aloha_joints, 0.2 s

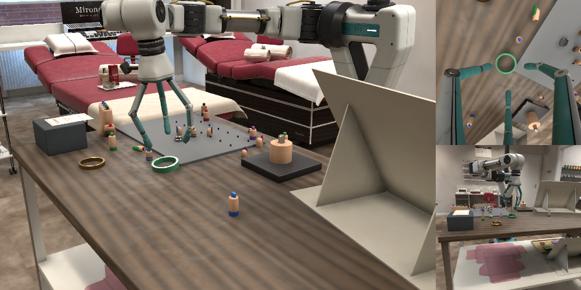R joints 100 30 -88 65 -84 101 39, 638 -135 942, -12 1 -99, -99 7 12, 83, tips 0 -48 200, 42 24 199, -41 24 199. Torso joints 279. Base. Camera 1196 757 1285, -59 -74 -33, -78 63 -2
[1.747, 0.518, -1.541, 1.126, -1.463, 1.755, 0.688, 0.48, 0.000, -0.048, 0.200, 0.042, 0.024, 0.199, -0.041, 0.024, 0.199, 0.279, 0.000, 0.000, 0.000]

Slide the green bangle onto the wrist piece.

[1.716, 0.522, -1.552, 1.109, -1.487, 1.718, 0.662, 0.48, 0.000, -0.048, 0.200, 0.041, 0.024, 0.199, -0.041, 0.024, 0.199, 0.279, 0.000, 0.000, 0.000]
